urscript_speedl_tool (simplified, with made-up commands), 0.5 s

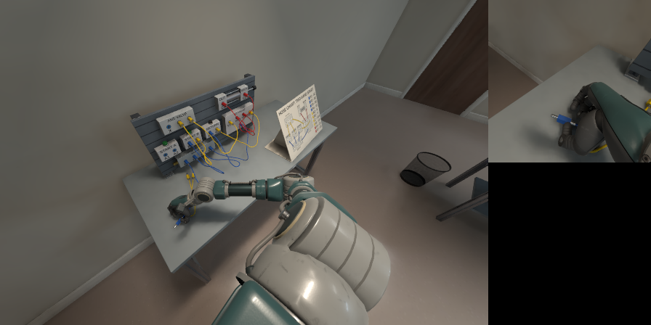R -276 674 280, -20 90 -39, -88 1 47, 13, tips 17 27 106, 17 67 108, 6 44 74, -10 41 66, -21 39 60. Base. Head -51 48. Camera 1451, 0 74 67, 100 0 0

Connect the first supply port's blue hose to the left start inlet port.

speedl(in_tool([-0.010, 0.000, 0.039, 0.00, 0.00, 0.00]), a=5)
rq_move(221)
set_thumb([0.000, 0.000, 0.000])
set_index([0.000, 0.000, 0.000])
set_middle([0.000, 0.000, 0.000])
set_ring([0.000, 0.000, 0.000])
set_little([0.000, 0.000, 0.000])
set_base([0.000, 0.000, 0.000])
set_head([0.00, 0.00])
